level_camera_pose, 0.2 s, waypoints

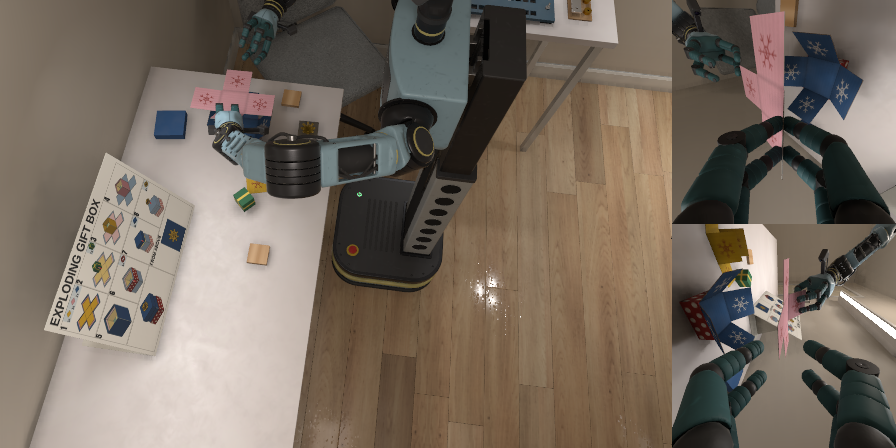R -212 1123 953, -38 6 -92, 1 -100 -7, 40, tips 19 -28 131, 19 28 131, -19 28 131, -19 -28 131. L -253 1095 721, -24 64 73, -6 74 -67, 0, tips 18 4 131, 19 -6 132, -19 -7 130, -19 4 131. Base. Camera 2118, 2 93 37, 100 -2 0
R447781488462506408501400493040t500500500i500500500m500500500r500500500 L437774430476564573494574433000t500500500i500500500m500500500r500500500 B500500500

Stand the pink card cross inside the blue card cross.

R447780488461505408499400495040i500499500r500501500 L436773432478564574492574434000t500485493i500523486m500520489r500479488
